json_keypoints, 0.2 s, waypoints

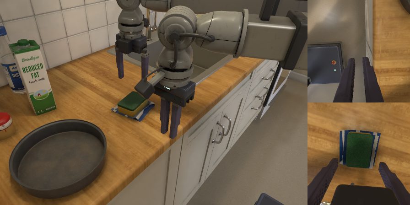R 733 298 1031, 0 0 -100, 98 19 0, 76. L 502 409 1031, 0 0 -100, 100 4 0, 14. Camera 282 734 1398, 51 -62 -59, -76 -65 3
{"right": {"points": [732.7, 297.8, 1150.9, 686.0, 288.9, 1030.8, 779.8, 307.3, 1031.0]}, "left": {"points": [502.0, 409.7, 1150.9, 519.2, 409.9, 1031.0, 485.7, 408.5, 1030.9]}}

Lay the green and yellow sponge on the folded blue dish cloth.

{"done": true}
